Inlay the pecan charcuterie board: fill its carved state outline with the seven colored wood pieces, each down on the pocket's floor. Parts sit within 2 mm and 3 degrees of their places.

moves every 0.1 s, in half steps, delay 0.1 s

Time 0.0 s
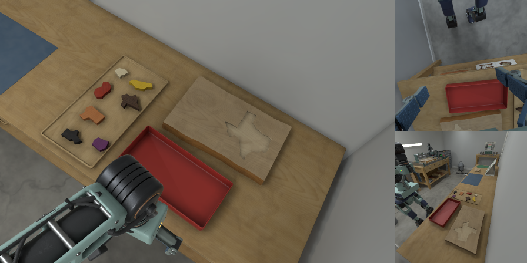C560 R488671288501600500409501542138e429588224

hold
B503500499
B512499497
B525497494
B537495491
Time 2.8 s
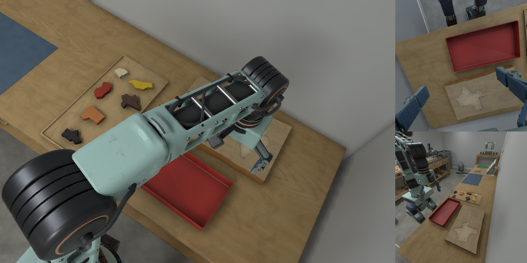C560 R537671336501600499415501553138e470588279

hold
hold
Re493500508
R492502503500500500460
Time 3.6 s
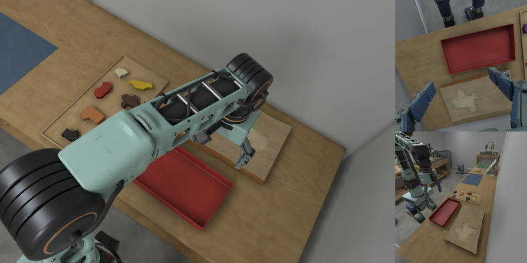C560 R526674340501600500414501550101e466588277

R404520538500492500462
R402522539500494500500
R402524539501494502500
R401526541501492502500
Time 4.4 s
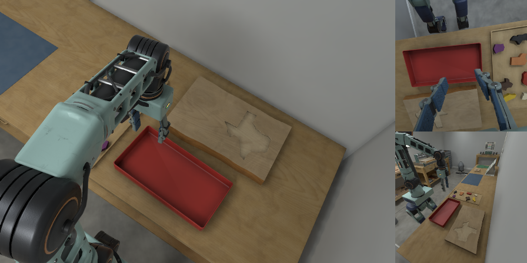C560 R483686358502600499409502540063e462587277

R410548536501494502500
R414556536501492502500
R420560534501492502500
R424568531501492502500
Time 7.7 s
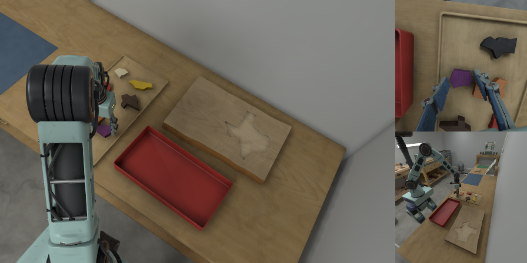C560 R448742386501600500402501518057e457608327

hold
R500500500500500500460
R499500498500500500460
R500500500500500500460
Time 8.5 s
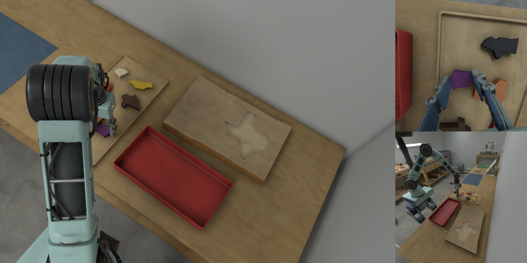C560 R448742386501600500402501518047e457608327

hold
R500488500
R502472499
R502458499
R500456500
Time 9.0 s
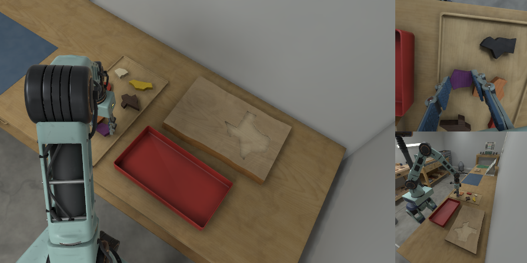C560 R448738386501600500402501518047e458605324

R500472500
hold
hold
hold
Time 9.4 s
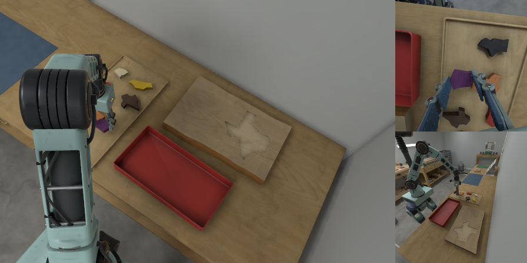C560 R448733386501600500402501518047e458604322

hold
hold
R520488500500508500500
R546478498500518500500
R573476498501526502500
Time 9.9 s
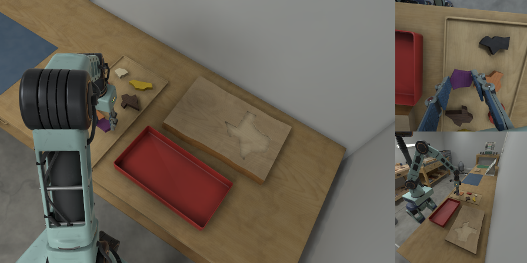C560 R453731386501600500403501524047e459602320

R592478497500532500500
R602484497500536500500
R602488500500536500500
R602490500499534498500
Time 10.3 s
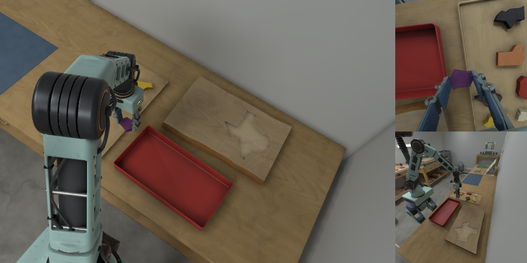C560 R474727385500600500413500549047e466601318

R602492500499534498500
R603494499499536498500
R600496498500536500500
R603498499502534499500
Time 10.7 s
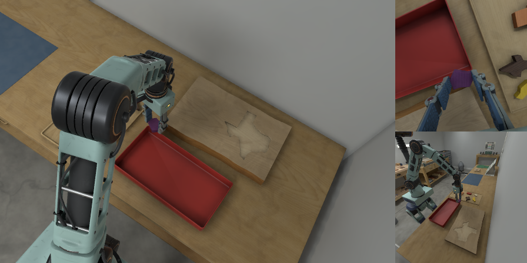C560 R496726385500600499429500570047e473603319

R605498497500534497500
R604498496499536498500
R604500496500536500500
R603500499502534499500
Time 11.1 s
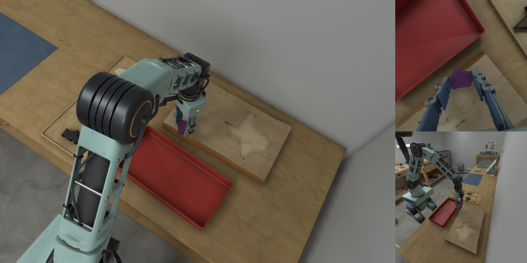C560 R519725384500600499450501587047e481607322

R605500497502534499500
R605502497500536500500
R603504499500536497500
R602506497500534497500
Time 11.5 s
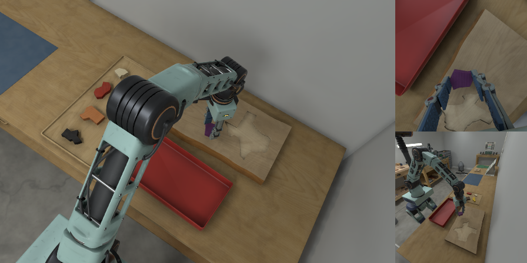C560 R543726383500600499476501597047e491614326

R599506497502534499500
R600508498502534499500
R600510498502534499500
R599514499502534499500
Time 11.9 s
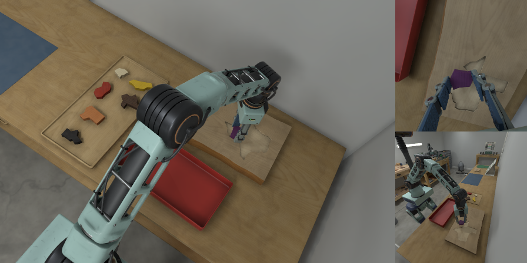C560 R565727383499600499502501600047e503625330

R596518499499534498500
R580522498499532498500
R562522499502526499500
R542518499503520498500
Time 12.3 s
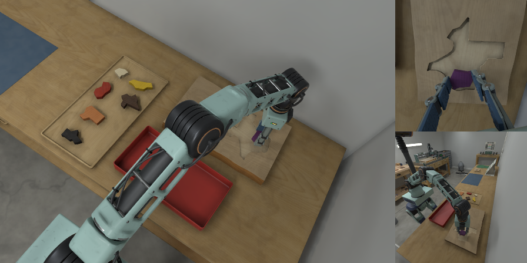C560 R583732382499600499526502597047e515640332

R524516499502514499500
R511510502500508497500
hold
hold
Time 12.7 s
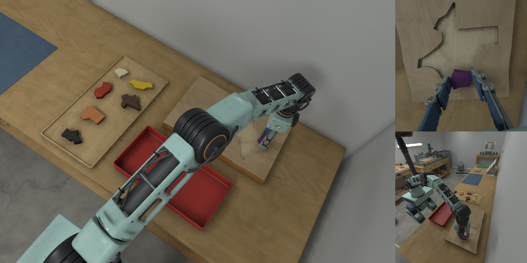C560 R586734382500600499532501595047e516643332

hold
R504502502
R505504504500500503500
R505506504
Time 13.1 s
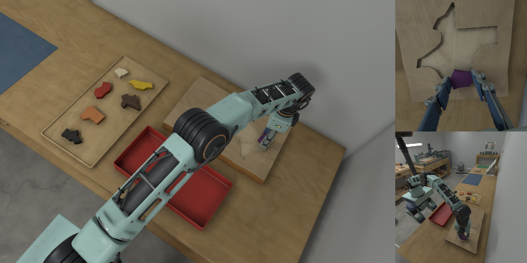C560 R586734383500600499532501595047e517645332

R501508502
R500508500
R500508500
R503506500
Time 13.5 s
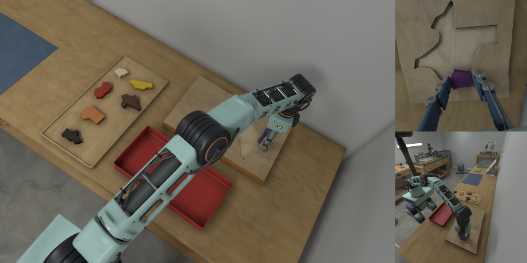C560 R587736383499600499532501595047e518647332

R504504502
R504506502
R503508500
hold
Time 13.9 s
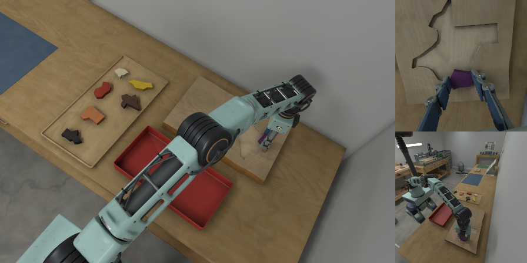C560 R588738383499600499532501595047e519648332

hold
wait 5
R500502500500500500515
R500502500500500500507
hold
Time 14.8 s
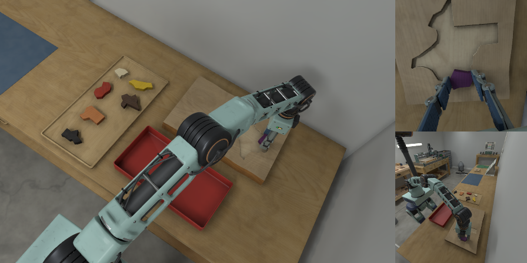C560 R588738383499600499532501595051e519648332

hold
hold
hold
R499478498
R492458499500500500506
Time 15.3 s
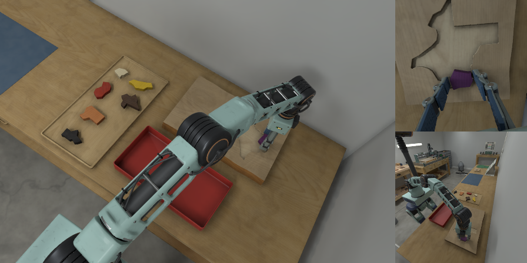C560 R587736383499600499532501595054e519647332

R459458498500496500500
R424470498500490500500
R402476498500488500500
R392482498500488500500
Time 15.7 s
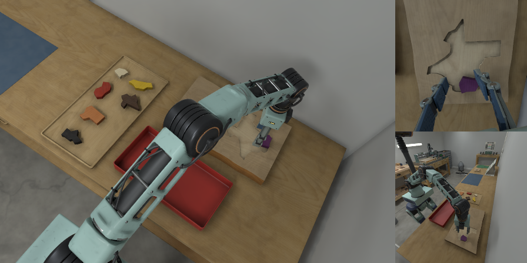C560 R573729383499600500526500596060e508631331

R386488497498488501500
R387490498498490501500
R389492497498490501500
R387492498498488501500
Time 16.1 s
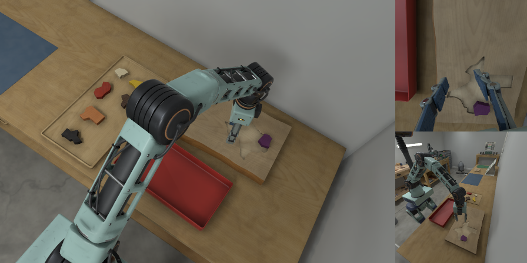C560 R548727382500600500518500598060e492616328

R388494500498488501500
R389496497498490501500
R388496496498490501500
R389494497498488501500
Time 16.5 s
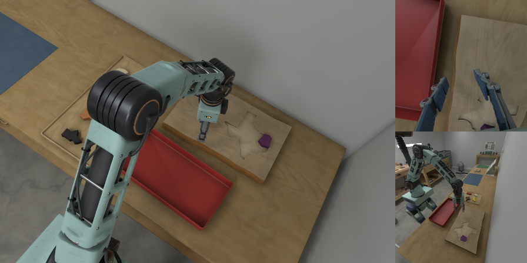C560 R524725382500600500510500600060e479607323

R386496497498488501500
R388498496498490501500
R390500499498490501500
R388500500498488501500
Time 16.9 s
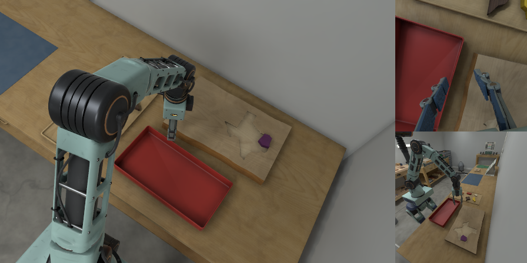C560 R499725381500600499501501600060e468602318

R388500500498488501500
R390500499501488502500
R389502497501488502500
R388504496498490501500
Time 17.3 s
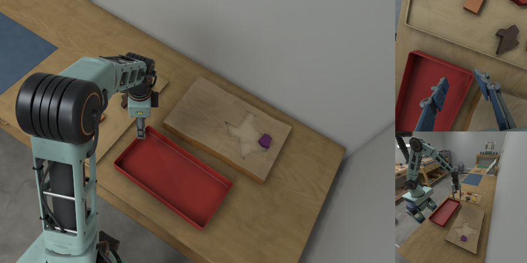C560 R474725381500600500492500600060e459599315

R386506497498490501500
R387506498498488501500
R392506498500488500500
R389510497501488502500
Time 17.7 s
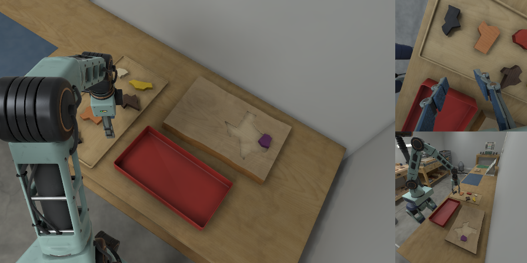C560 R450726381501600499484501599060e450599314

R387514498501490502500
R393518499500490500500
R406520497498490501500
R426520497500490503500
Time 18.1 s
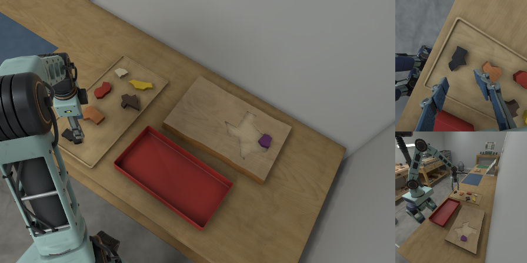C560 R426730380501600499476502597060e441602316

R452520498501494502500
R466520498501496502500
R484512499
hold
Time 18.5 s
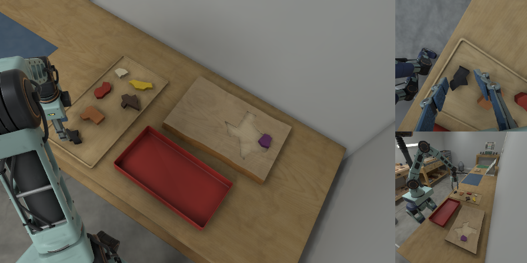C560 R418734380500600499472501596060e437605318

hold
hold
hold
R500520500500498500500
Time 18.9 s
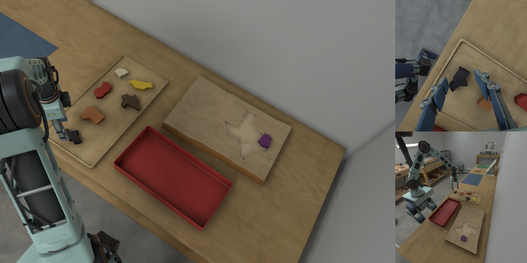C560 R418734380500600499472501596060e438604318

R502540499
R502542499
R502530499
R502514499
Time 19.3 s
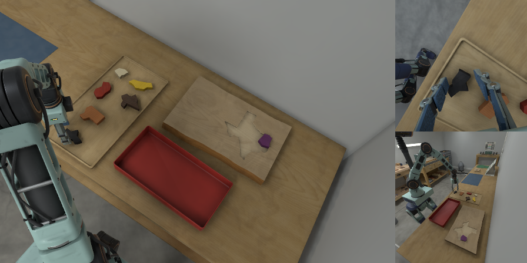C560 R418742380500600499471501596060e436608322

R500504500
hold
R500500500500500500460
R500500500499500498460
R500500500499500498460
